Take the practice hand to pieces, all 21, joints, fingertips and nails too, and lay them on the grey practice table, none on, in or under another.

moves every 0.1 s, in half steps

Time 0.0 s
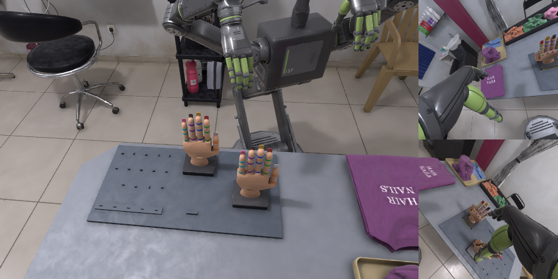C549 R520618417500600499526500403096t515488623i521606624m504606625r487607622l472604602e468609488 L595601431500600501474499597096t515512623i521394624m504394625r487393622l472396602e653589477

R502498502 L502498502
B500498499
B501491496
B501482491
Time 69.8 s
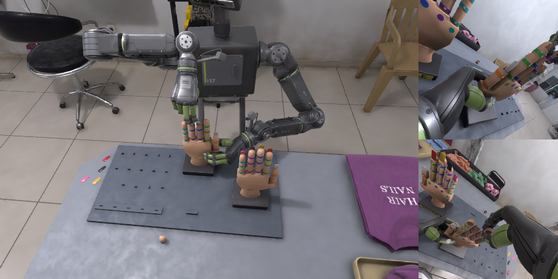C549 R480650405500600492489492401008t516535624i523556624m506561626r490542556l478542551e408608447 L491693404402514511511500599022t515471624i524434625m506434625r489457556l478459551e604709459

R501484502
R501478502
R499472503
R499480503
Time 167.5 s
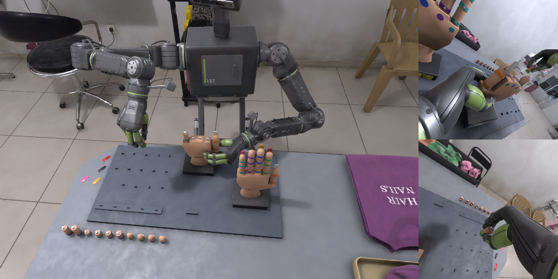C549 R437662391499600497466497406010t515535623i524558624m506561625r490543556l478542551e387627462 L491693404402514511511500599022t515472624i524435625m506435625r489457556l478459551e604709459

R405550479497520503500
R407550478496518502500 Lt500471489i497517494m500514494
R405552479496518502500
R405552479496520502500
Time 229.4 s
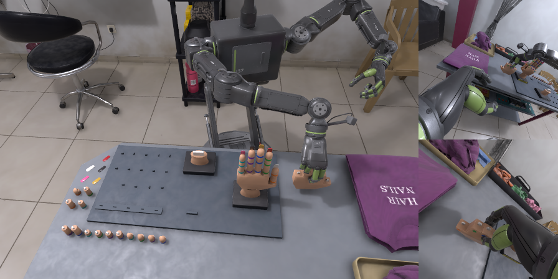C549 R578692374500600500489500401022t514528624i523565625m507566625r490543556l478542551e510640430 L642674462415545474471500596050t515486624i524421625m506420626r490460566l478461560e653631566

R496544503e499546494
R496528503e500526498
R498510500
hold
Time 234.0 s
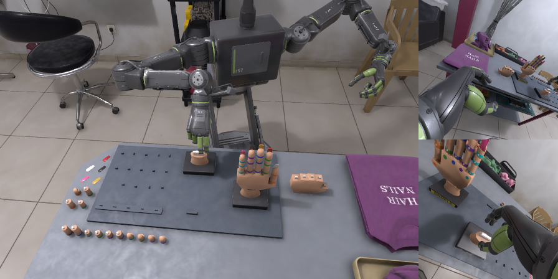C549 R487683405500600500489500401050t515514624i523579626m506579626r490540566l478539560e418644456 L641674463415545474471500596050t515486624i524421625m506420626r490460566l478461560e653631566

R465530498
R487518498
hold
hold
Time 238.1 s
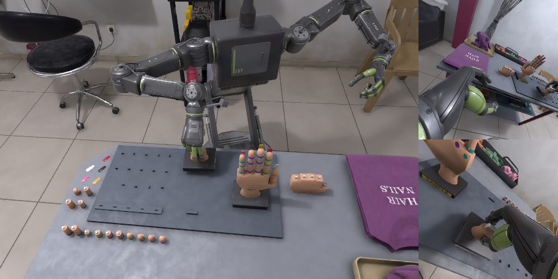C549 R483694405500600500489500401025t515526624i525566625m506567626r490543556l478542550e415648460 L641674462415545474471500596050t515486624i524421625m506420626r490460566l478461560e653631566

hold
R520490500
R543488500
R573486499e553490435
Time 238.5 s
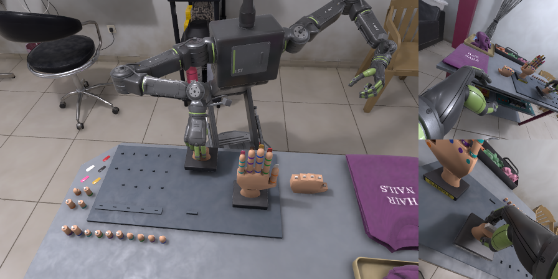C549 R487693405500600500489500401025t515526624i525565625m506567626r490543556l478542550e418648456 L641674462415545474471500596050t515486624i524421625m506420626r490460566l478461560e653631566

R593486497e573486421
R607486496e588484416
R609484496e598482423
R609482496t504532487i496483494e601486430
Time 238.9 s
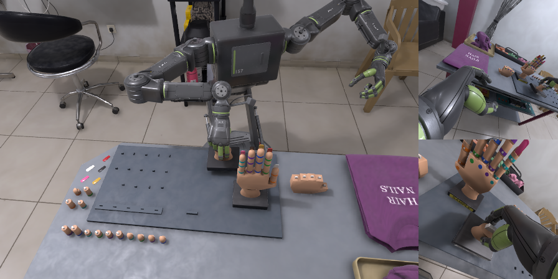C549 R509693403500600501489501401025t515526624i525565625m506567626r490543556l478542550e436645439 L641674462415545474471500596050t515486624i524421625m506420626r490460566l478461560e653632566

R609484498e607490439
R611484498e611490449
R608488498e613488461
R608482498e606490470
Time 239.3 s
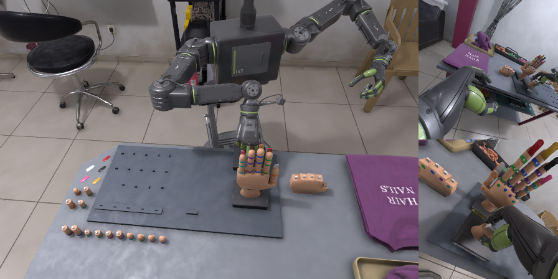C549 R533692402500600501489501401025t516526624i524566625m506567626r490543556l478542550e459644428 L642674462415545474471500596050t515486624i524421625m506420626r490460566l478461560e653631566

R608484498e612490479
R608486498498500498500e612492487
R608486500e611494496
R608486500e611496504
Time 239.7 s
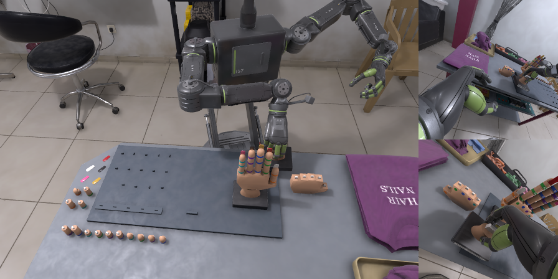C549 R557691401500600500489500401025t517526624i524566625m506567626r490543556l478542550e483643424 L642674462415545474471500596050t515486624i524421625m506420626r490460566l478461560e653631566

R604492501e606500511
R594506501e599506516
R576520502e581514518
R543532500e547522512
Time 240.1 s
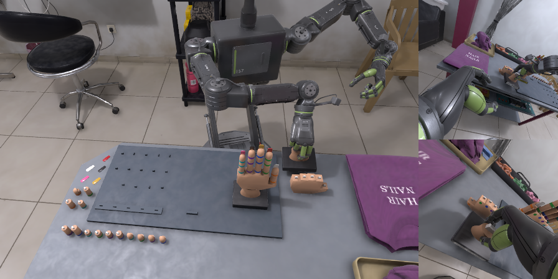C549 R577695401500600501489501401025t517526624i524566625m506567626r490543556l478542550e503645427 L642674462415545474471500596050t515486624i524421625m506420626r490460566l478461560e653631567

R512532500e519518505
R494524499t501532487e502514500
R492512501e500506500
Re504498501
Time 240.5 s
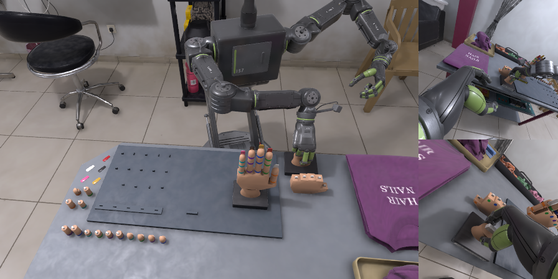C549 R579702400500600500489500401025t516526624i523566625m506566626r490543556l478542550e505649428 L641674462415545474471500596050t515486624i524421625m506420626r490460566l478461560e653631567

hold
hold
hold
hold
hold
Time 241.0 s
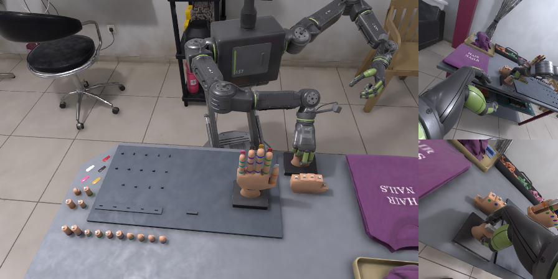C549 R579702400500600500489500401025t516526624i523566625m506566626r490543556l478542550e505649428 L642674462415545474471500596050t515486624i524421625m506420626r490460566l478461560e653632567

R496490503
R495490505
Rt500532488i498483495
hold
hold
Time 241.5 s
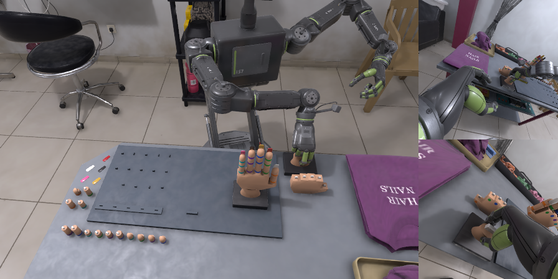C549 R579702401500600500489500401025t515526625i524565626m506566626r490543556l478542550e505649428 L642674462415545474471500596050t515486624i524421625m506420626r490460566l478461560e653632567

R496498503t500517495i499492498m500491497
Rt501500500i500501500m500499500
R496496501t501498500i500503500m500502500
Rt500497500i500504500m500504500
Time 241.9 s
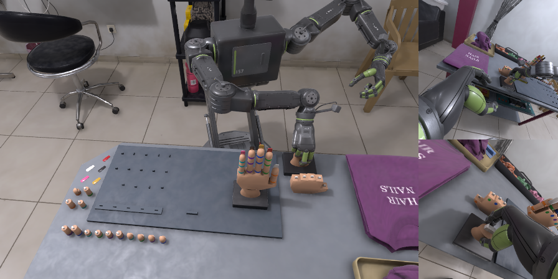C549 R579702401500600499489500401029t516523625i524567626m506568626r490543556l478542550e505649428 L642674463415545474471500596050t515486624i524421625m506420626r490460566l478461560e653632567

Rt500492499i500510499m500510499r500499502l500499501
Rt499479499i500520500m500521500r500496504l501498505
Rt500482500i500519500r500499505l500499504
R498498502t500490500r500499503l501498504
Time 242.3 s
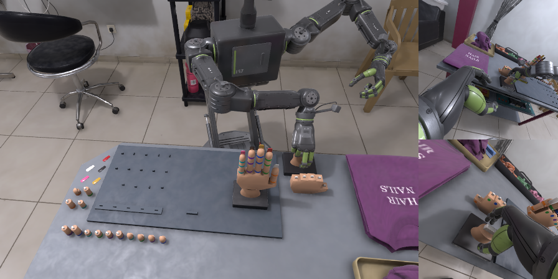C549 R579702401500600500489500401065t515506624i524586626m506586626r490540560l478540554e505649428 L642674462415545474471500596050t515486624i524421625m506420626r490460566l478461560e653632566

R498486502m500503499r500501504l500499504
R498470502l501499504
R498450502r500501503
R496432501r500500502
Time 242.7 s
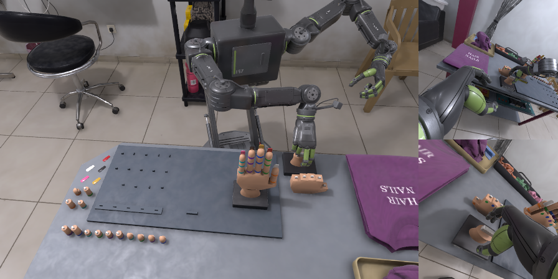C549 R579697401500600500489500401071t515504624i524589626m506589625r490541564l479539559e505646428 L642674462415545474471500596050t515486624i524421625m506420626r490460566l478461560e653632566

R489416504l500500501
R477406508r500499501e485432505
R460406516r500499501e472424505
R449410522500500502500e459424508
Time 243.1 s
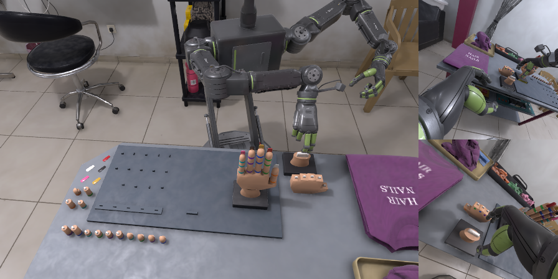C549 R575678403501600500489500401071t515504624i524590626m506589625r490541565l479539559e501633429 L642674463415545474471500596050t515486624i524421625m506420626r490460566l478461560e653631566

R442416525e452426513
R440416527e447420520
R438418528e446426524
R440418527e447426530
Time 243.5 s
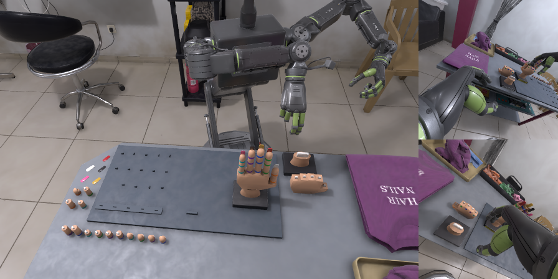C549 R563660408500600500489500401071t515504624i524590626m506589625r490540566l479539559e489617432 L642674463415545474471500596050t515486624i524421625m506420626r490460566l478461560e653631566

R442422525e449436532
R447428522e454438537
R459446518e467456531
R472462511e479474520
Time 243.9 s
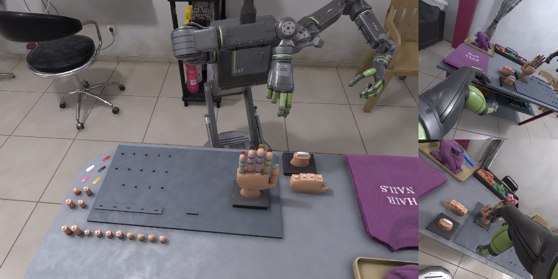C549 R552645414500600500489500401071t515504624i524590626m506589625r490540566l479539559e478604439 L641674463415545474471500596050t515486624i524421625m506420626r490460566l478461560e653631566

R485482505
hold
hold
hold
R498498500
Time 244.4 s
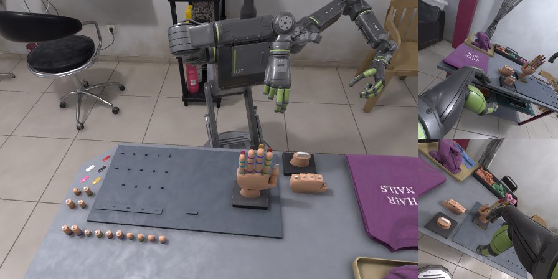C549 R550643414500600500489500401071t515504624i524590626m506589625r490540566l479539559e477603440 L642674463415545474471500596050t515486624i524421625m506420626r490460566l478461560e653631566

hold
R498498498
hold
hold
hold
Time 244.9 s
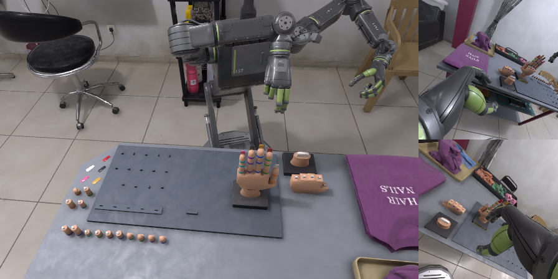C549 R550643414500600500489500401071t515504624i524590626m506589625r490540566l479539559e477603440 L642674463415545474471500596050t515486624i524421625m506420626r490460566l478461560e653631566

hold
hold
hold
hold
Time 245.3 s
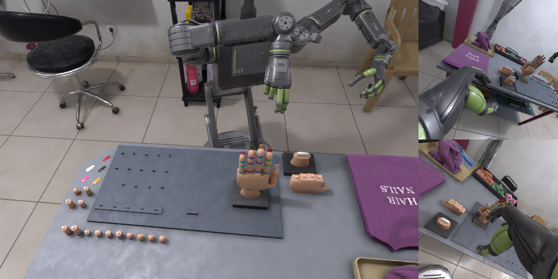C549 R550643414500600500489500401071t515504624i524590626m506589625r490540566l479539559e477603440 L642674463415545474471500596050t515486624i524421625m506420626r490460566l478461560e653631566

hold
hold
hold
hold
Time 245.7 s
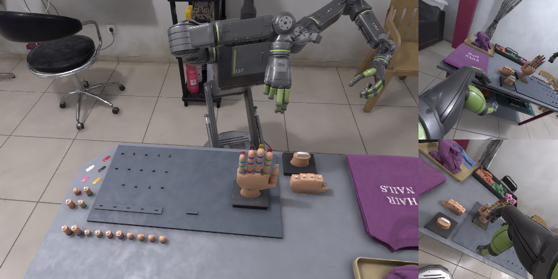C549 R550643414500600500489500401071t515504624i524590626m506589625r490540566l479539559e477603440 L642674463415545474471500596050t515486624i524421625m506420626r490460566l478461560e653631566

done
